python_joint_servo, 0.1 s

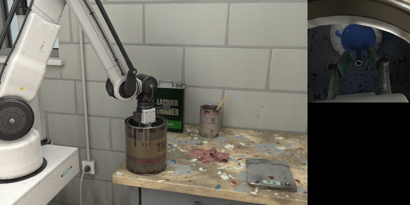R joints -48 26 152 0 90 2, 360 362 1003, 0 0 -100, 71 -70 0, 40. Torso joints 442. Base. Camera 669 -726 1501, -24 93 -27, 97 25 0
arm.servo_j([-0.833, 0.459, 2.660, -0.004, 1.569, 0.042])
arm.gripper.move(0.040)
torso.move(0.442)
base.move(0.000, 0.000, 0.000)

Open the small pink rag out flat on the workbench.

arm.servo_j([-0.833, 0.429, 2.628, -0.004, 1.568, 0.042])
